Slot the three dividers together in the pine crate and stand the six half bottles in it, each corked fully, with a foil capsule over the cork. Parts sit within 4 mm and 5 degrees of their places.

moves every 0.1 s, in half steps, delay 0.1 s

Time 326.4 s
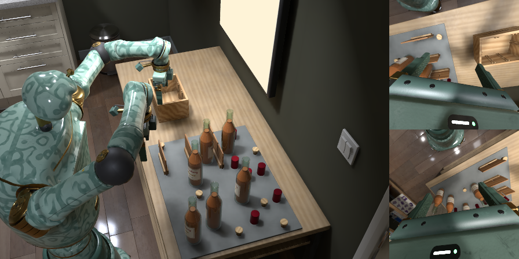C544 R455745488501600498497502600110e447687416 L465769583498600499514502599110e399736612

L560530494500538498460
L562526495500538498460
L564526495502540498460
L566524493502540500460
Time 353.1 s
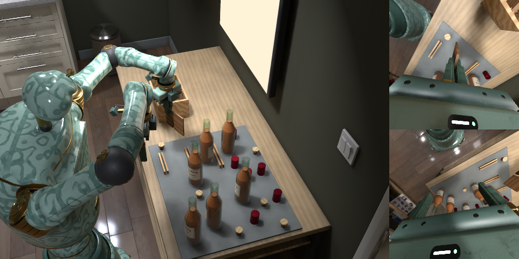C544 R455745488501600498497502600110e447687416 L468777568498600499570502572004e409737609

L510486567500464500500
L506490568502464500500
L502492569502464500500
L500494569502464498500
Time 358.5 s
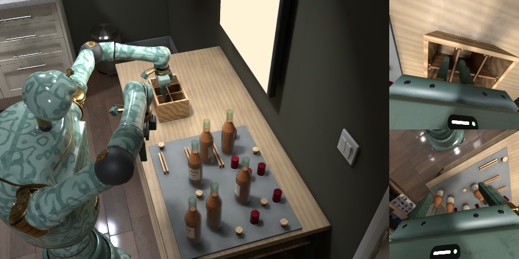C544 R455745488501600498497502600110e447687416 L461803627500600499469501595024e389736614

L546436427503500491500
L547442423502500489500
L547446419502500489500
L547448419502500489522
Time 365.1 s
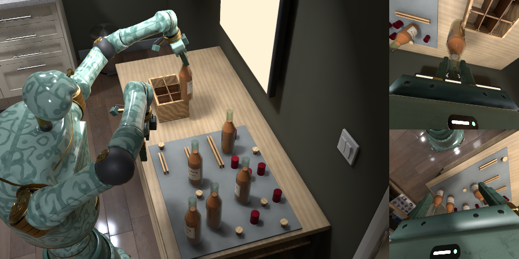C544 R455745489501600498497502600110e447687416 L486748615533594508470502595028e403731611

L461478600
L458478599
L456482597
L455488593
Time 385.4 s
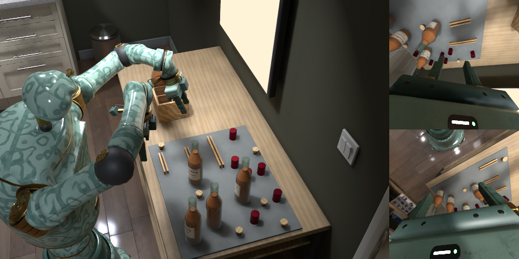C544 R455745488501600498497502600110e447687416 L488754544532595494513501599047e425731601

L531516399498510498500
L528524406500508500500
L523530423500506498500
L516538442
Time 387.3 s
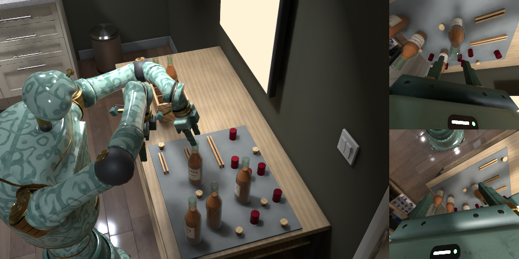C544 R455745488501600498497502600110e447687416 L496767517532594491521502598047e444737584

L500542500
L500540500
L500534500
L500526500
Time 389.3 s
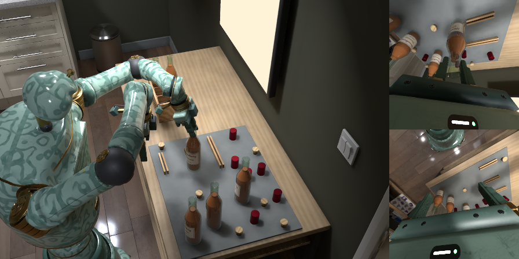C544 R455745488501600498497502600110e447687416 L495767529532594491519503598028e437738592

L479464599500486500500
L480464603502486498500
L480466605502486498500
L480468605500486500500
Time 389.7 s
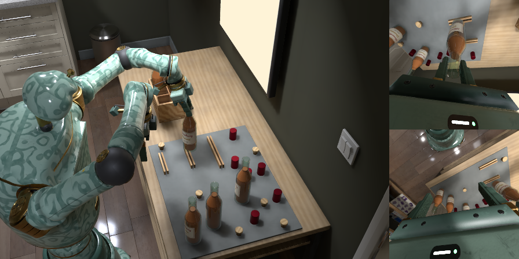C544 R455745488501600498497502600110e447687416 L491760551533594495508503600028e424734602

L478470605500486500500
L476472606502486498500
L476472606502484498500
L477472601500484500500
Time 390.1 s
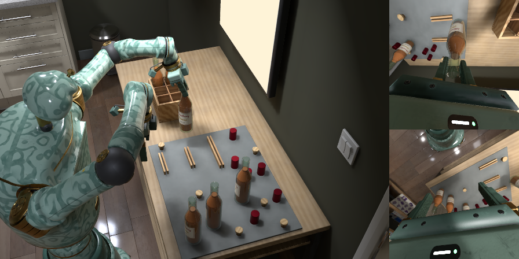C544 R455745488501600498497502600110e447687416 L487755574533594498498503600028e410733609

L480472603500486500500
L482474605502486498500
L480476605502486498500
L478476603500486500500
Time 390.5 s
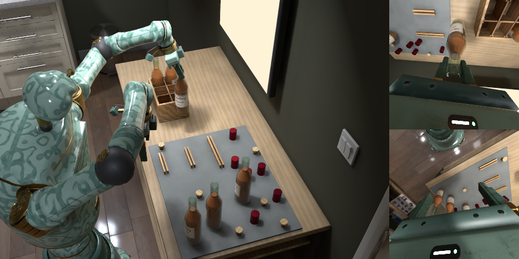C544 R455745488501600498497502600110e447687416 L483750596533594502488503599028e401732612

L477478599500486500500
L479478599502484500500
L478480597502486500500
L478484595500488500500
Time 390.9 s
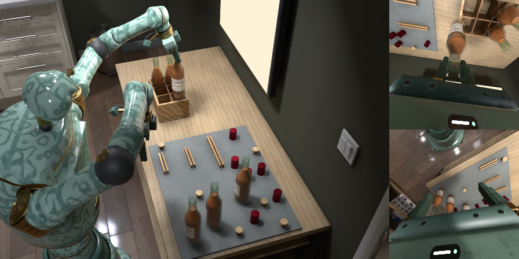C544 R455745489501600498497502600110e447687416 L479746619533594505477502597028e396731613

L481494587500492498500
L483502574502494500500
L487514553
L491522530500498500500
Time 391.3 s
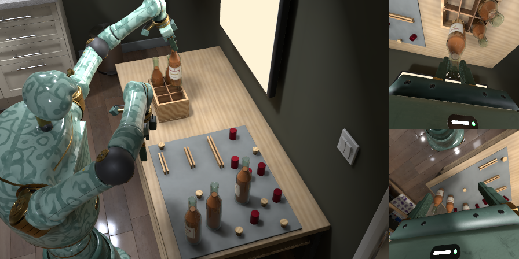C544 R455745489501600498497502600110e447687416 L475746638533594508471502596028e396731613

L494524511
L494518503
L497508496
hold
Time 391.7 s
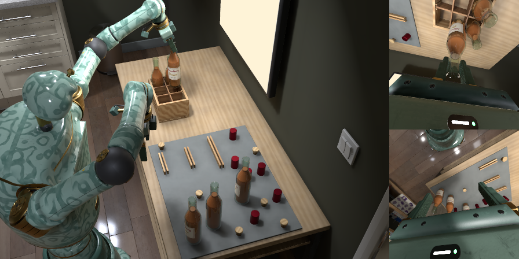C544 R455745489501600498497502600110e447687416 L474751643533594508470503595028e394732613

hold
hold
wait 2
L497494496
L497492496
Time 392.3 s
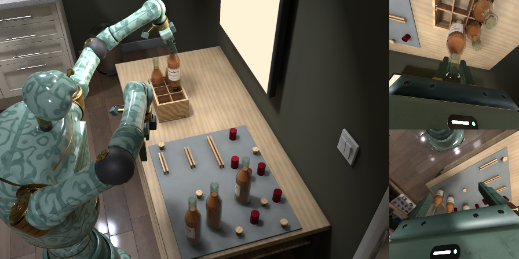C544 R455745489501600498497502600110e447687416 L474752642532594508470502595028e394732613

L497492496
hold
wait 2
L496498499
L493504497
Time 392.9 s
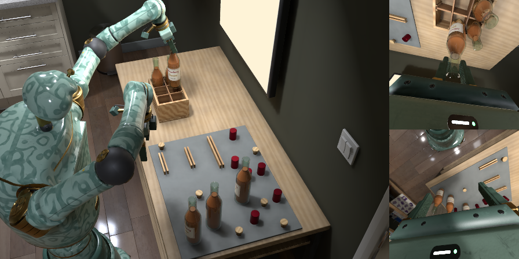C544 R455745489501600498497502600110e447687416 L474752642532594508470502595028e394732613

L495508497
L497510496
L499510496
L497514496
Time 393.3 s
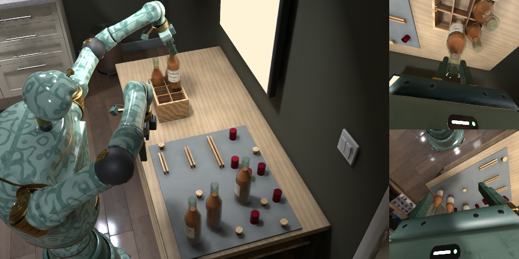C544 R455745489501600498497502600110e447687416 L473754642533594508470502595028e392732614

L498526498
L498536500
L498546498
L498548498
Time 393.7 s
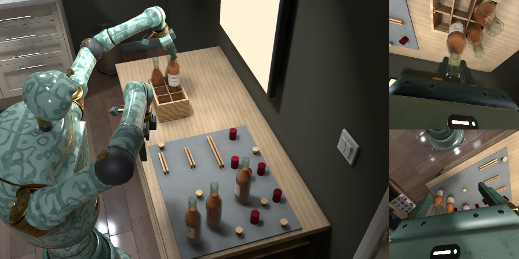C544 R455745489501600498497502600110e447687416 L473761642533594508470502595028e389733614

L496550499
L495546497
L495540497
L498532498
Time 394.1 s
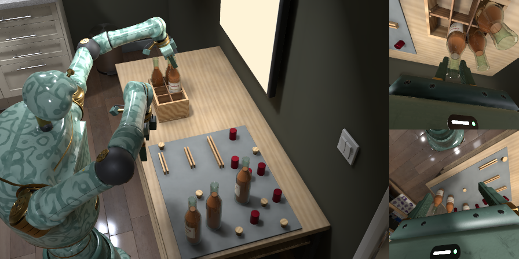C544 R455745489501600498497502600110e447687416 L473773642533594508470503595028e386733614

L498520498
L498512498
hold
hold
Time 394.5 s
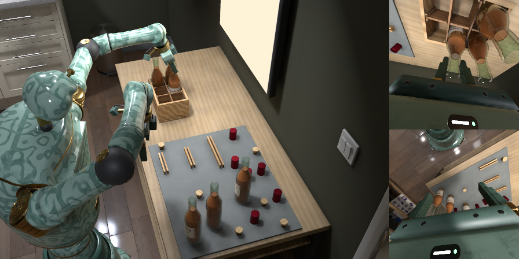C544 R455745489501600498497502600110e447687416 L473779642533594508470503595028e386734614

hold
L500498498500500500518
hold
L498500498
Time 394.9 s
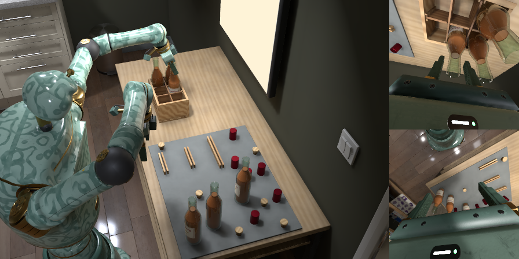C544 R455745488501600498497502600110e447687416 L473779642532594508470503595046e386734614

hold
L498498500
L498484498
L500466498
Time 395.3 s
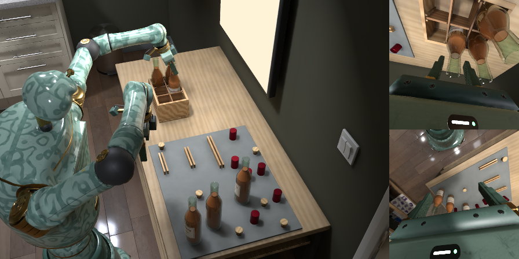C544 R455745488501600498497502600110e447687416 L473779642532594508470502595046e386734614

L503444491
L507428483
L516422465500502498500
L528422442502504498500
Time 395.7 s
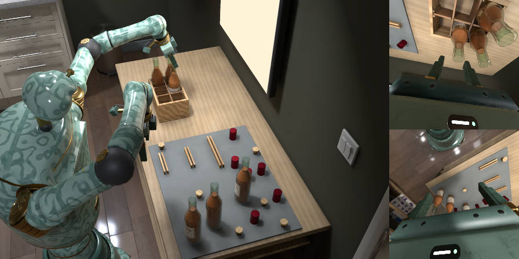C544 R455745488501600498497502600110e447687416 L474766639533594508470503595046e387733614

L538436426502504498500
L544452415502504498500
L545466411500506498500
L545474409499506496500e543498492
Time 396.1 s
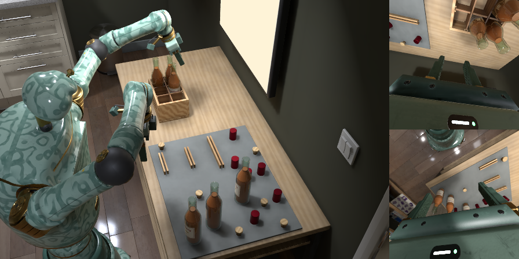C544 R455745488501600498497502600110e447687416 L483754623535593508473502596046e395733613

L545482407499506496500e543494490
L544488403501506496500
L546494401501506496500
L547496398499506496500
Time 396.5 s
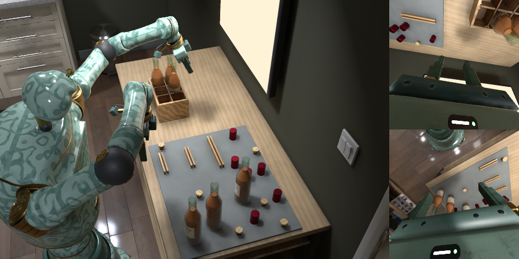C544 R455745488501600498497502600110e447687416 L492750602538592507477502597046e405733611

L546498401499506496500
L546498403
L546498401501506496500
L546496401501506496500
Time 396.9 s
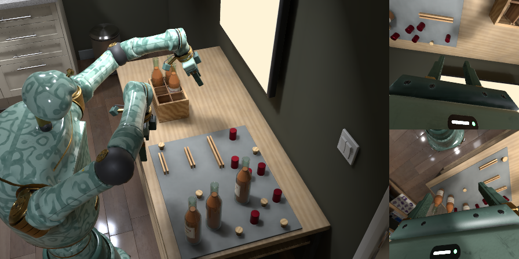C544 R455745488501600498497502600110e447687416 L503750581540592506481502598046e418733606

L547498400499506496500
L547498398499506496500
L545502397499506496500
L543504399499506496500
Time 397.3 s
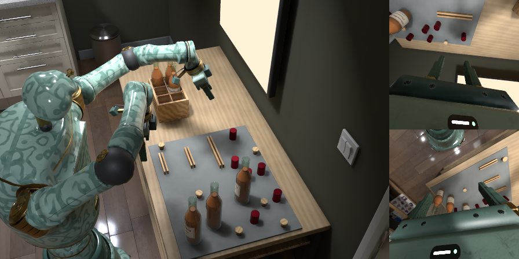C544 R455745488501600498497502600110e447687416 L513750559542590504485502599046e432732596

L544506403501506494500
L545508407501506494500
L544510405
L544510401499504496500
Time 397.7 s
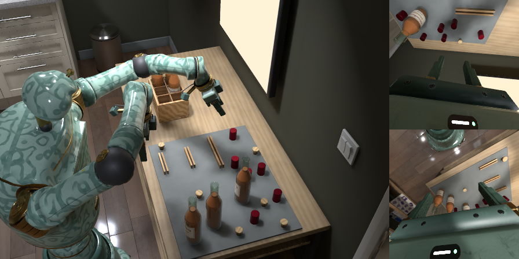C544 R455745488501600498497502600110e447687416 L523752538545589503489502599046e445732583

L545510399499506494500
L545514399499506494500
L544514403501506496500
L545514407501506496500
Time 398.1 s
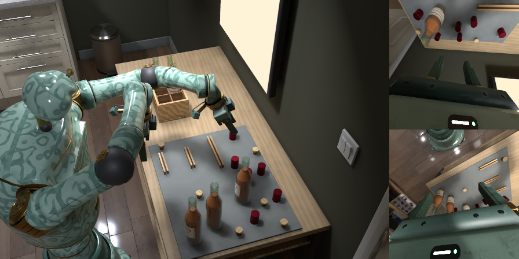C544 R455745488501600498497502600110e447687416 L532755517547588501493503600046e455732566

L544518413
L539526422499502496500
L530532440499502496500
L519534458
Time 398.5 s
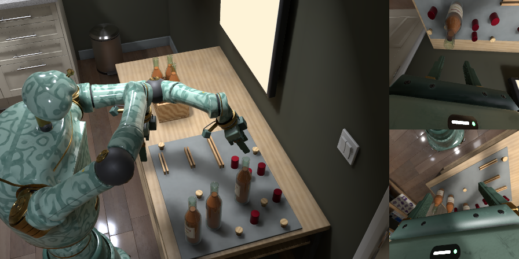C544 R455745488501600498497502600110e447687416 L541759498548587500495502600046e460732546

L509530480
L504524497
L501514504
hold
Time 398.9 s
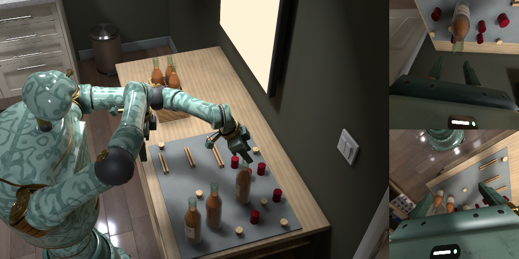C544 R455745488501600498497502600110e447687416 L543765495549587500495502600046e461735540

hold
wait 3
L498500502
hold
hold
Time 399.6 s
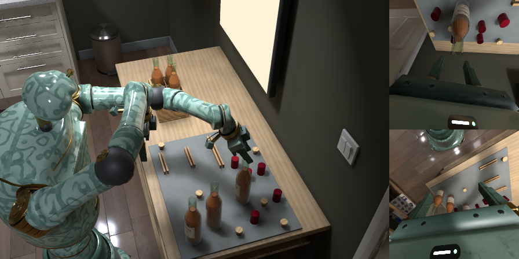C544 R455745488501600498497502600110e447687416 L543766495549587500496503600046e461736541

hold
L498510500
L496522501
L496536501
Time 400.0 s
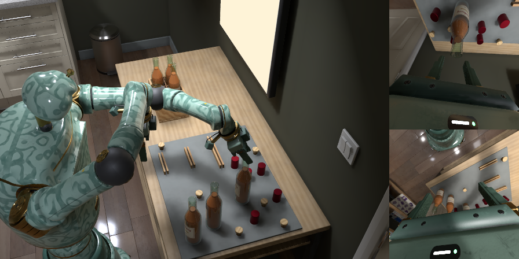C544 R455745488501600498497502600110e447687416 L543767495549587500496503600046e461736541

L498544500
L498542498
L498536500
L500524502
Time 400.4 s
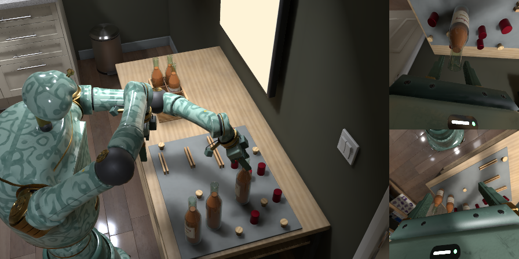C544 R455745488501600498497502600110e447687416 L543776495549587500496503600046e460741542

L500516502
hold
hold
L498498500500500500460
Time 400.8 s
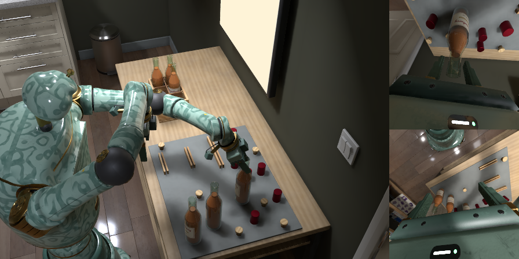C544 R455745488501600498497502600110e447687416 L543779495549587500496503600046e460743543

L498500500500500500460
L498500500500500500460
L500500500500500500490
L500498500500500500490
L500488500500500500490
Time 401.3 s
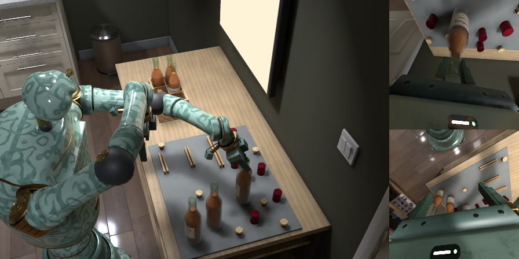C544 R455745488501600498497502600110e447687416 L543779495549587500496503600028e460743543

L498474502
L491454516
L480446534
L466446559
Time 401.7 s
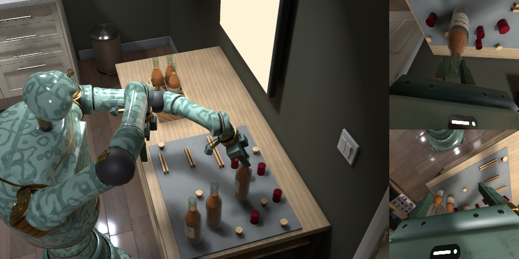C544 R456745488501600498497502600110e447687416 L542774498549587500496502600028e460741544

L457450579500498498500
L453458590500496498500
L449462590500494498500e466486597
L445462591500494498500e460484594
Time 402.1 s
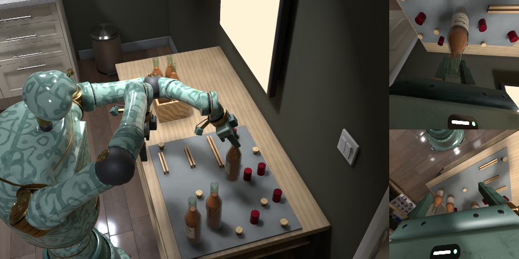C544 R456745488501600498496502600110e447687416 L533765514549587501494503600028e457739561

L445464589500494498500e454486587
L443464591500494498500e446486587
L441466590500494498500
L439466590502494498500
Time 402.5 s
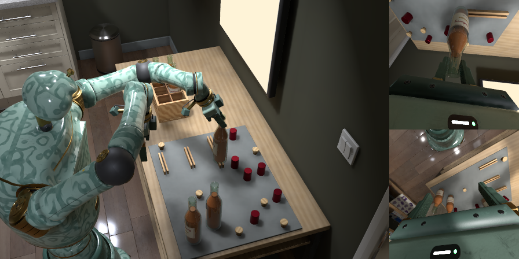C544 R455745488501600498497502600110e447687416 L521759534549587503490503599028e447736580

L438468588500494498500
L439470590500494500500
L439472590500494500500
L439472590502494498500
